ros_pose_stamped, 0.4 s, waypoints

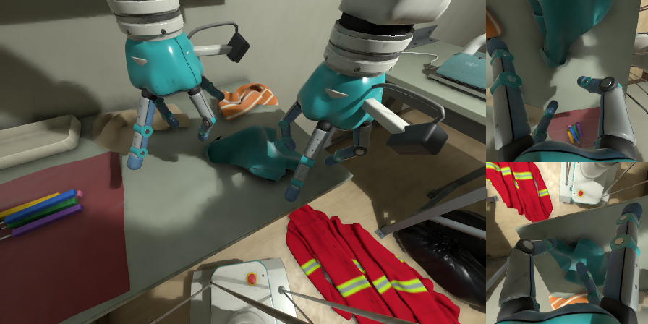R 307 -139 863, 0 0 -100, 63 78 0, 46, tips 0 -30 123, 92 0 112, 0 30 123, -95 0 110. L 371 51 878, -1 1 -100, -62 -78 0, 45, tips 0 30 123, 94 0 110, 0 -29 123, -94 0 110. Base. Head -8 52. Camera 154 -10 1054, 61 -9 -79, -14 -99 0
right_pose: {position: {x: 0.3066, y: -0.1394, z: 0.8627}, orientation: {x: -0.332, y: -0.943, z: 0.001, w: 0.002}}
right_gripper: {position: 0.0461}
right_thumb: {thumb_x: 0.0000, thumb_y: -0.0300, thumb_z: 0.1230}
right_index: {index_x: 0.0919, index_y: 0.0000, index_z: 0.1123}
right_middle: {middle_x: 0.0000, middle_y: 0.0295, middle_z: 0.1231}
right_ring: {ring_x: -0.0950, ring_y: 0.0000, ring_z: 0.1097}
left_pose: {position: {x: 0.3709, y: 0.0509, z: 0.8781}, orientation: {x: -0.944, y: 0.331, z: 0.005, w: 0.001}}
left_gripper: {position: 0.0455}
left_thumb: {thumb_x: 0.0000, thumb_y: 0.0295, thumb_z: 0.1227}
left_index: {index_x: 0.0945, index_y: 0.0000, index_z: 0.1101}
left_middle: {middle_x: 0.0000, middle_y: -0.0293, middle_z: 0.1228}
left_ring: {ring_x: -0.0943, ring_y: 0.0000, ring_z: 0.1103}
base: {forward: 0.0000, left: 0.0000, turn_left: 0.000}
head: {pan: -0.139, tilt: 0.908}

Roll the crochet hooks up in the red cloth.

right_pose: {position: {x: 0.3039, y: -0.1396, z: 0.8638}, orientation: {x: -0.332, y: -0.943, z: 0.000, w: 0.000}}
right_gripper: {position: 0.0466}
right_thumb: {thumb_x: 0.0000, thumb_y: -0.0308, thumb_z: 0.1229}
right_index: {index_x: 0.0958, index_y: 0.0000, index_z: 0.1084}
right_middle: {middle_x: 0.0000, middle_y: 0.0304, middle_z: 0.1233}
right_ring: {ring_x: -0.0964, ring_y: 0.0000, ring_z: 0.1083}
left_pose: {position: {x: 0.3682, y: 0.0506, z: 0.8794}, orientation: {x: -0.944, y: 0.331, z: 0.003, w: 0.003}}
left_gripper: {position: 0.0458}
left_thumb: {thumb_x: 0.0000, thumb_y: 0.0297, thumb_z: 0.1227}
left_index: {index_x: 0.0965, index_y: 0.0000, index_z: 0.1082}
left_middle: {middle_x: 0.0000, middle_y: -0.0297, middle_z: 0.1228}
left_ring: {ring_x: -0.0966, ring_y: 0.0000, ring_z: 0.1082}
base: {forward: 0.0013, left: -0.0056, turn_left: 0.103}
